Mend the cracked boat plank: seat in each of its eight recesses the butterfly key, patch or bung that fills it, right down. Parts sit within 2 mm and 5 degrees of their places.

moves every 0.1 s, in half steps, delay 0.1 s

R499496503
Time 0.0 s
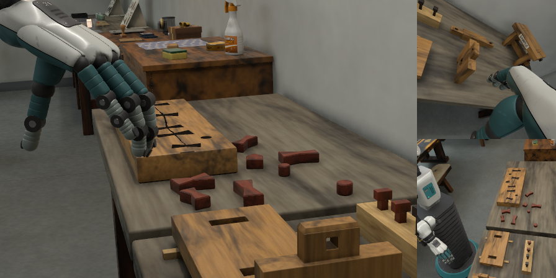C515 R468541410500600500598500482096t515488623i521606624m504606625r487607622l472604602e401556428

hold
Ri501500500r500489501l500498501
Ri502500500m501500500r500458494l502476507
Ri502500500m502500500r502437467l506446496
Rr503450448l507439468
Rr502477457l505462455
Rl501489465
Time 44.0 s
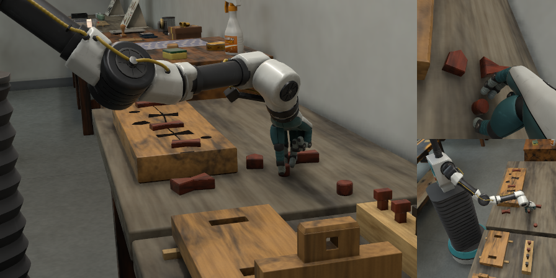C515 R536607603500600500535500594038t515520624i523573626m506573626r490540566l479539559e458546546

Rt500504500i500494500m500495500
Rt500504500i500494500m500495500
Rt500504500i500494500m500495500
Rt500504500i500494500m500495500
Rt500504500i500494500m500495500
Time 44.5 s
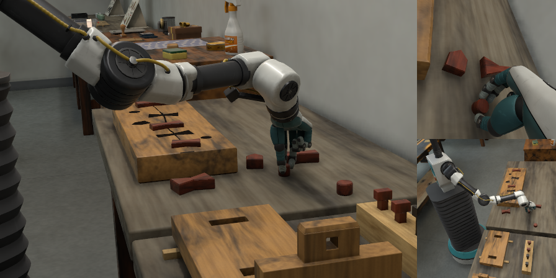C515 R536607603500600500535500594024t515526624i523564626m506565626r490540566l479539559e458546546

Rt500499500i500499500m500495500
Ri500500499m500494500
Rm500494500
Rt501507499i500495499m500499499
Rt501511498i500494499r500500497l500500498
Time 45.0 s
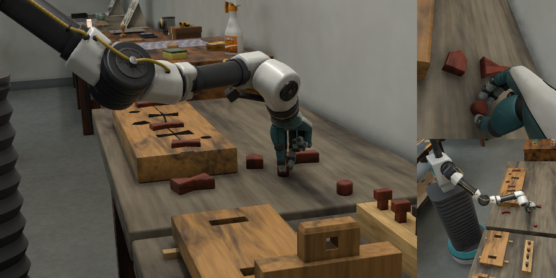C515 R536607603500600500535500594021t515524625i524563625m506558626r490540566l479539559e458546546

Rt500508499l501500497
Rr500500497
R497492499t501507499m500498499r500500497l501501498
R497474499l500501498
R496450499t502507498r500501497
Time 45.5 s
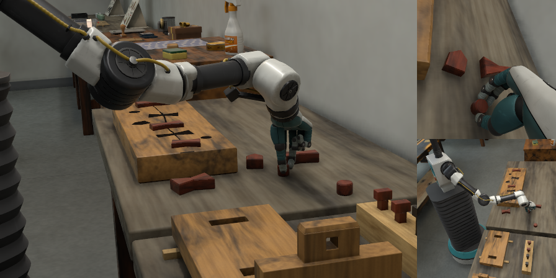C515 R536606603500600500535500594019t514527625i525562626m506560625r490540562l479540556e458546546

R489424504i498494498l500501498
R478408511500496500500
R458408526500490500500r500501499
R438422542500486500500t502509498r500501498l500500499
R419448556501484502500t502510498i499493498
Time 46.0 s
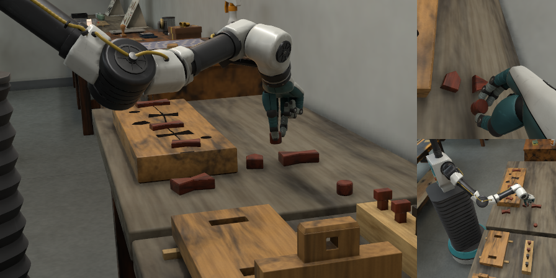C515 R530588607501600500531500595019t514527624i524562626m506559625r490541559l479541554e459544538

R412464565501480502500m500498499r499501498l500501498
R409482568501478502500
R411490567500478500500t502508498r500501499
R411498567500480500500t502507499i499494499m500499500
R414504564500480500500r500500501l501499501
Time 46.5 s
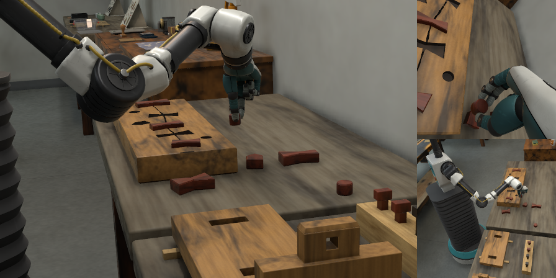C515 R509582623501600500514500599019t514527624i524562626m506559625r490543557l478542552e453550543

R422514557500482500500
R435522547500484500500i499493498
R459528530501490502500
R478528516
R493518504500498500500
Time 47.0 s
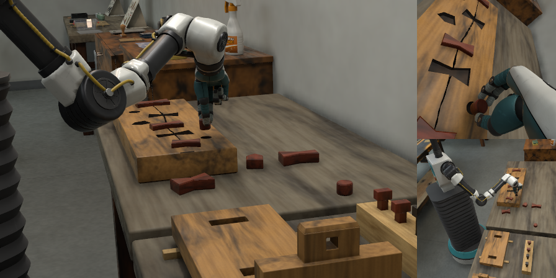C515 R494587635500600500501500600019t515527625i525562626m506559625r490542558l479541553e443558555

hold
hold
hold
R502500506497500503500
R505504509495500504500
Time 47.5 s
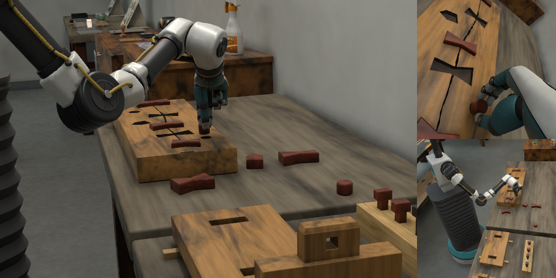C515 R493589635500600500501500600019t515527625i525562626m506559625r490542558l479541553e442559556

hold
R499500503
Rt503507498m501500500
hold
hold
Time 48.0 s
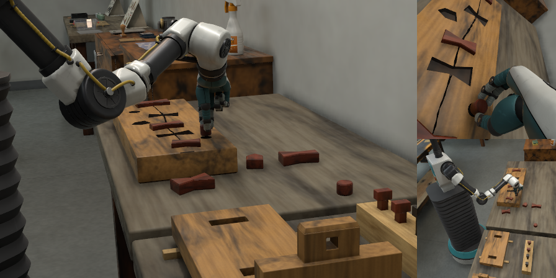C515 R494590637498600498501502600019t515527624i525562626m507560625r490542558l479541553e442558559

R499498498499500503500
R499500498499500504500
R499504498
R499508498
R497508499
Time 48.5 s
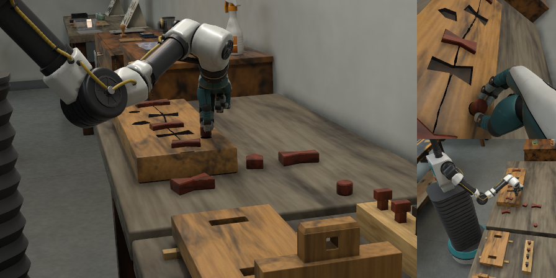C515 R495591636496600497501503600019t516527624i525562626m507560625r490542558l479541553e443558559

R497508499
R497508499
R497508499
hold
hold
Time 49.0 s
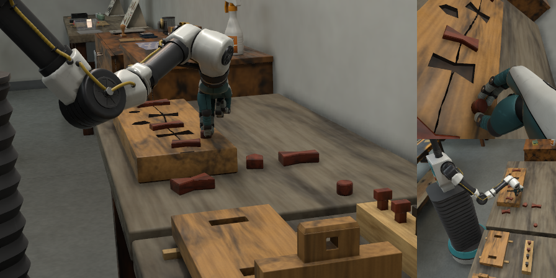C515 R494594636496600498501503600019t516527624i525562626m507560625r490542558l479541553e442558559

R499496498t501507499m499499500
hold
hold
R497496499t500503500i499497499
R498494501t500500499i500499500m501500500
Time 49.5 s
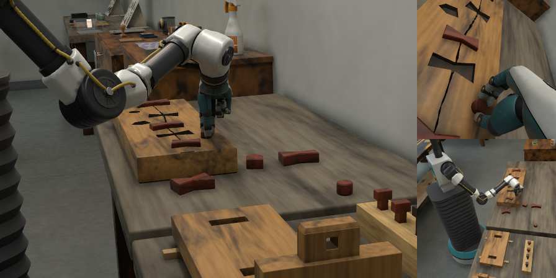C515 R495594636496600498501502600019t516527624i525562626m506560626r490542558l479541553e442558559

Rt500498500i500502500m501503500
R498490501t500496500i500504500m501505500
R497472499500502500500t500490500i500513499m500513500r500500502l500500502
R501450496500506500500t500486500i499517499m500517500r500500503l500499504
R511442490500524500500t500492500i499513499m499514500r500498506
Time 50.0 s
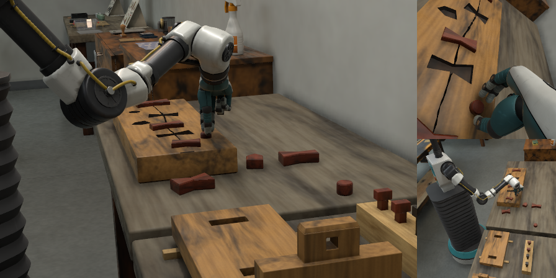C515 R495591636496600497502503600036t515520624i525571626m507569626r490542559l479541554e443558559

R522446484500544500500i499505500l500499504
R532464481499558498500l501499503
R534480482499560498500r500500502
R535490484501560497500l500500501
R535492484501560497500r500500501l500500501
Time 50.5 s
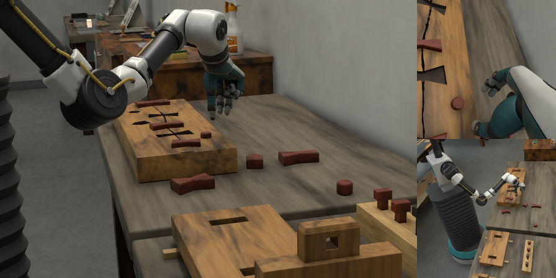C515 R502582632496600499542503591051t515514624i524580626m506580626r490540565l479539559e444558556

R532496481499562498500
R532498481499562498500
R532500481499560496500
R532498481499560496500
R531498479497562499500
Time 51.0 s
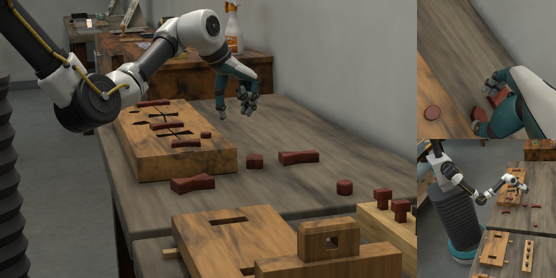C515 R511582628498600501582501557051t515514625i524580626m506580626r490540566l479539560e440560558

R531500479497562499500
R530508482497560497500
R528520482497560497500
R525542486499552498500
R520560489499540498500
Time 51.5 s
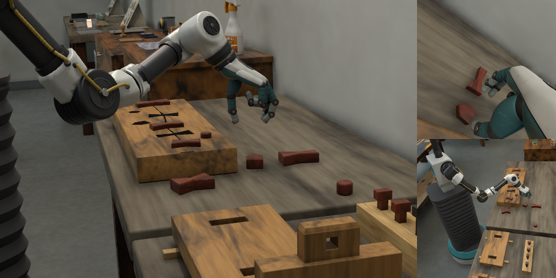C515 R519584623499600501599501512051t515514625i524580626m506580626r490540566l479539560e439558567

R510560492499522498500
R503544497
R499522498500502500500
R497506499
hold
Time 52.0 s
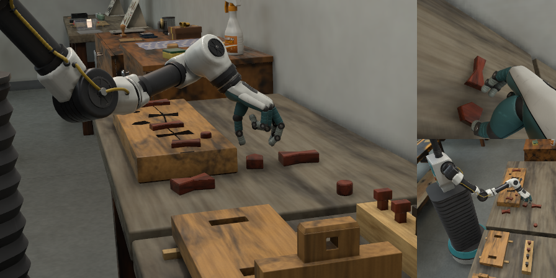C515 R522597622499600501600501493051t515514625i524580626m506580626r490540566l479539560e437558570

hold
hold
R495508497497500499500
R494522494
R494532494
R496532495
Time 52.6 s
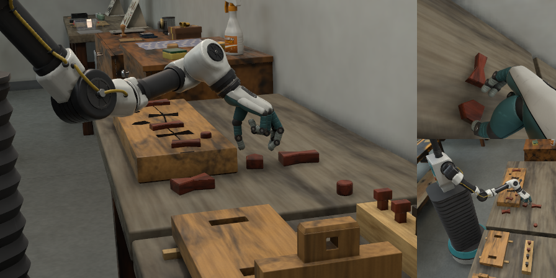C515 R522600621500600500600500493051t515514625i524580626m506580626r490540566l479539560e436559570

R497528499
R497522499
R496512501
hold
R497496499
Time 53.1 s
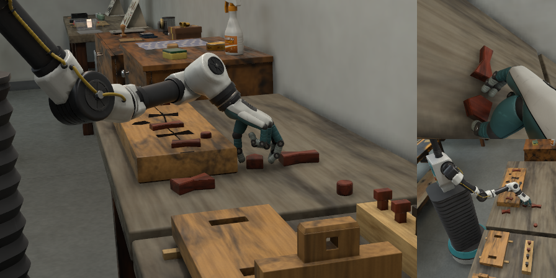C515 R521607621500600500600500493051t515514625i524580626m506580626r490540566l479539560e435559570

hold
hold
hold
Rt500505500i500495500m500495500
hold
Rt500505500i500494500m500494500
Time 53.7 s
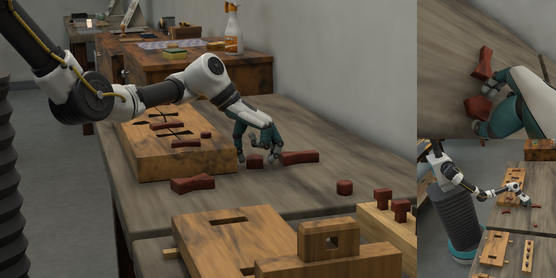C515 R521607621500600500600500493046t515516625i524577626m506577626r490540566l479539560e435559569

Rt500504500i500494500m500494500
Rt500504500i500494500m500494500
Rt500504500i500494500m500494500
Rt500501499i500498499m500499499
Rt500506499i500497499m500498499r500500499l500500499
